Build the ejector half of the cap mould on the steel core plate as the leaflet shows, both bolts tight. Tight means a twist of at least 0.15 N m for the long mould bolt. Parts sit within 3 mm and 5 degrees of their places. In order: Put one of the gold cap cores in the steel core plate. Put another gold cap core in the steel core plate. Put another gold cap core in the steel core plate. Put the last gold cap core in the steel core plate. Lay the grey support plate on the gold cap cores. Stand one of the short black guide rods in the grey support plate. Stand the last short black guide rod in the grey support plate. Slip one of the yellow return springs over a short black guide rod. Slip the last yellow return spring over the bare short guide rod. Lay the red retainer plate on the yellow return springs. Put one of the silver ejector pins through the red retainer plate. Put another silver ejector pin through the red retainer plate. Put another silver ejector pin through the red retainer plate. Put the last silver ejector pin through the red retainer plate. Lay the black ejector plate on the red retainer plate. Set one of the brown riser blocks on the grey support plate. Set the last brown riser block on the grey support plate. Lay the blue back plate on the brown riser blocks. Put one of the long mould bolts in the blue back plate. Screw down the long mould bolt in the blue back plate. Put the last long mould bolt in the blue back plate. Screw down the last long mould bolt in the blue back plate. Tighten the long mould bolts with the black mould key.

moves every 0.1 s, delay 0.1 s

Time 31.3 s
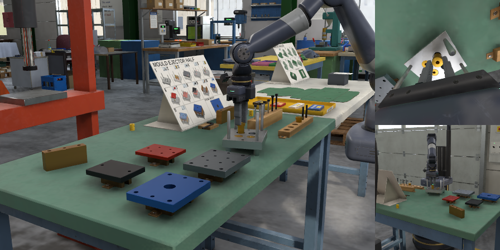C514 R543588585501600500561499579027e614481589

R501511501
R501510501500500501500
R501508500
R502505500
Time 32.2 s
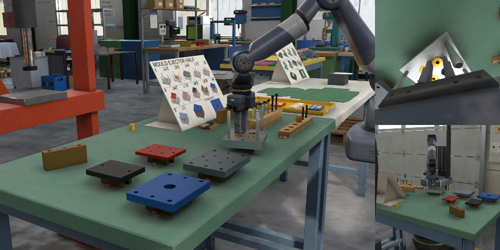C514 R543594585500600500561500579027e611483589

R501499500500500500508
hold
hold
R502498501
R503492502
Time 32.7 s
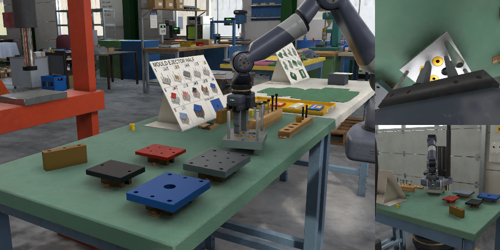C514 R543594585500600500561500579035e611483589

R506486505
R516484516500499500500
R527485527500499500505
R534489533500499500500
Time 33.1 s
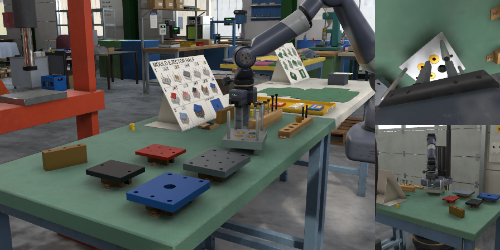C514 R546590588500600500560499580035e615480590

R538493536500498500497
R538496536
R538497537500499500500
R538498537500499500500
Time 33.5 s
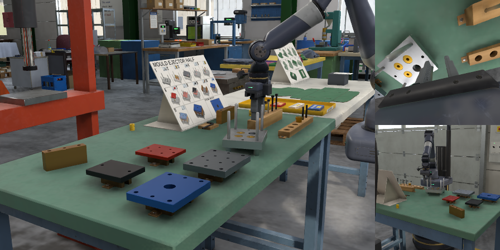C514 R562586603500600500559500581037e626472596

R538499537
R538499537501498499500
R538500537
R538501537501499500500
